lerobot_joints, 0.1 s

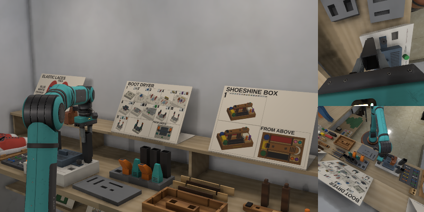R joints -13 10 88 0 82 -58, 744 157 961, 0 0 -100, -94 33 0, 33. Camera -790 -626 1461, 95 25 -19, 26 -97 0
{"j1.pos": -12.9, "j2.pos": 10.0, "j3.pos": 87.7, "j4.pos": -0.1, "j5.pos": 82.1, "j6.pos": -57.9, "grip.pos": 30}

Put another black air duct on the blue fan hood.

{"j1.pos": -12.8, "j2.pos": 10.2, "j3.pos": 87.8, "j4.pos": 0.3, "j5.pos": 82.2, "j6.pos": -57.7, "grip.pos": 0}
